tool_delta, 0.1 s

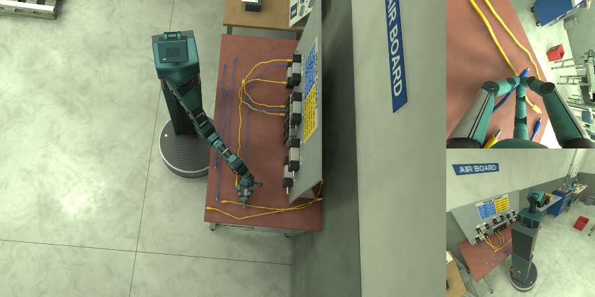R 183 2077 349, -4 61 -79, -88 -39 -26, 0, tips 0 -10 154, 5 3 153, -9 5 155. Base. Camera 2122, 3 95 30, 100 -3 0

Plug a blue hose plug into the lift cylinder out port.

R500500500500500500499t500510495i492495495m511493493 B507500502
